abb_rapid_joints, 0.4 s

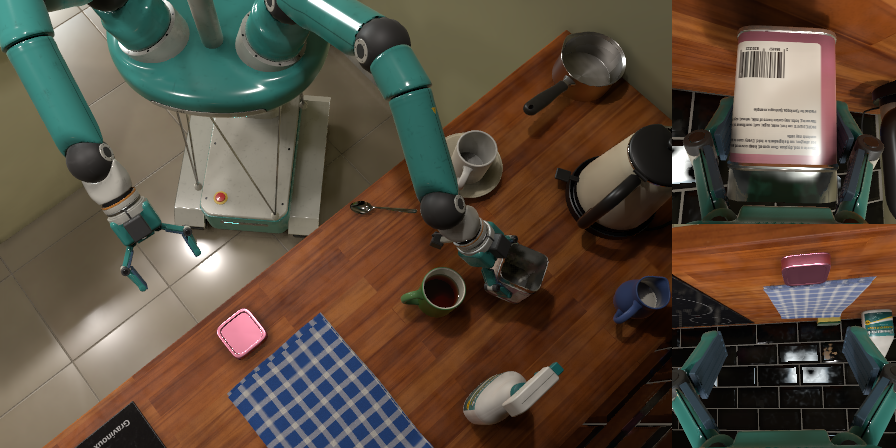R joints -20 40 87 6 14 -32, 656 47 133, 58 49 -65, -64 77 1, 96. L joints 28 43 59 -67 46 75, 595 662 79, 24 68 -69, -94 33 0, 73. Torso joints 534. Camera 888 349 1139, -32 -2 -95, -8 100 1
T_ROB_R: MoveAbsJ [-20.3,40.0,87.3,6.1,13.7,-31.8], vmax, fine, tool0;
T_ROB_R: g_MoveTo 95.8;
T_ROB_L: MoveAbsJ [27.9,43.2,58.6,-67.2,46.1,75.3], vmax, fine, tool0;
T_ROB_L: g_MoveTo 73.3;
Set_torso [534.4];

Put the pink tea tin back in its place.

T_ROB_R: MoveAbsJ [-20.3,40.0,87.4,6.2,13.7,-31.8], vmax, fine, tool0;
T_ROB_L: MoveAbsJ [28.4,43.8,59.6,-68.7,45.0,77.3], vmax, fine, tool0;
T_ROB_L: g_MoveTo 63.4;
